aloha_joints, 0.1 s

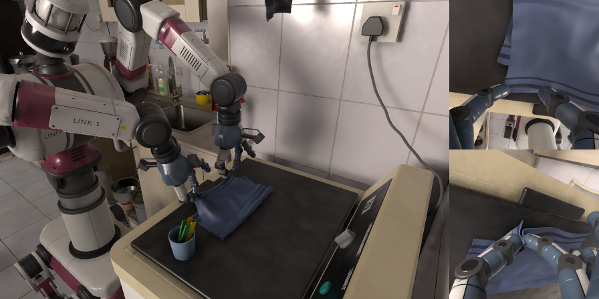R joints 133 13 58 93 -48 -46 -58, 561 61 37, 3 39 -92, -46 82 33, 0, tips 0 -11 146, 23 77 145, 0 6 147, -23 78 145. L joints 157 -13 -6 98 19 -50 86, 574 199 39, -1 0 -100, 9 -100 0, 33, tips 0 26 145, 23 -100 132, 0 -25 146, -23 -102 129. Torso joints 155. Camera 988 -352 459, -55 70 -46, 80 60 -3
[2.745, -0.228, -0.099, 1.705, 0.326, -0.874, 1.497, 0.26, 0.000, 0.026, 0.145, 0.023, -0.100, 0.132, 0.000, -0.025, 0.146, -0.023, -0.102, 0.129, 2.316, 0.220, 1.014, 1.620, -0.835, -0.804, -1.012, 0.00, 0.000, -0.011, 0.146, 0.023, 0.077, 0.145, 0.000, 0.006, 0.147, -0.023, 0.078, 0.145, 0.155]

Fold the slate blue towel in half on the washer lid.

[2.685, -0.221, -0.113, 1.646, 0.323, -0.974, 1.556, 0.26, 0.000, 0.026, 0.145, 0.023, -0.103, 0.128, 0.000, -0.025, 0.147, -0.023, -0.102, 0.129, 2.312, 0.219, 1.014, 1.617, -0.835, -0.805, -1.014, 0.00, 0.000, 0.006, 0.138, 0.023, 0.077, 0.145, 0.000, -0.020, 0.133, -0.023, 0.078, 0.145, 0.156]
